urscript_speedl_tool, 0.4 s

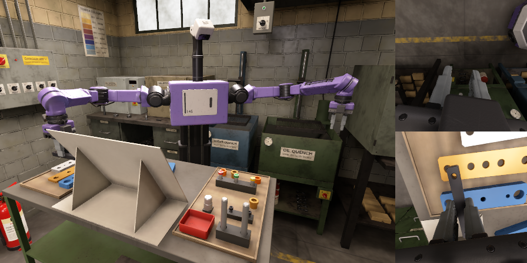R -531 324 754, -1 100 0, 34 0 94, 16. L 687 290 975, 0 100 0, -83 0 56, 31. Base. Camera 453, 0 30 95, 100 1 0

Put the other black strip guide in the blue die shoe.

speedl(in_tool([-0.173, 0.153, -0.001, 0.00, 0.02, -0.23]), a=5) # right
rq_move(255) # right
speedl(in_tool([0.000, 0.000, 0.000, 0.00, 0.00, 0.00]), a=5) # left
rq_move(171) # left
set_base([0.000, 0.000, 0.000])
